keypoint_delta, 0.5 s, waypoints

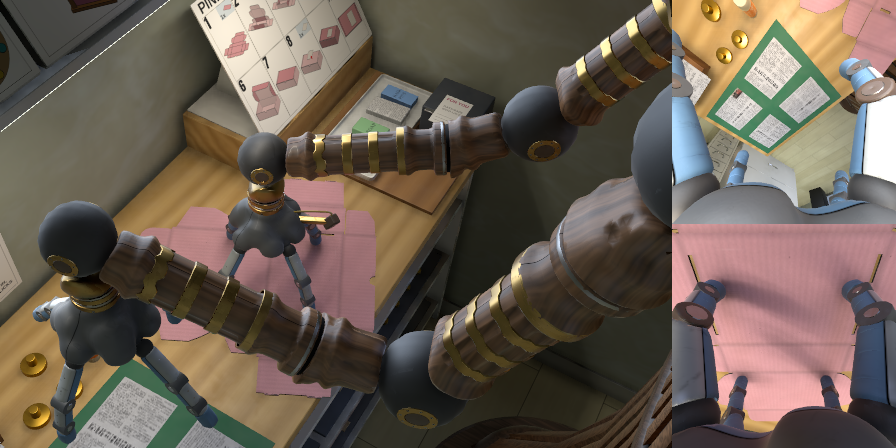R -79 1164 867, 0 100 0, -75 0 -67, 195, tips 0 -110 179, 110 0 179, 0 110 179, -110 1 179. L -252 960 540, 0 100 0, 53 0 85, 192, tips 0 106 179, 146 0 158, 0 -106 179, -145 0 158. Base. Camera 1983, 3 77 64, 100 -4 0

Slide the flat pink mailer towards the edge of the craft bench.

R517502492512501484487501515t500500500i500500500m499501500r501499500 L499516532481500468520500530t500484500i500500500m500522500r500500500 B500500500
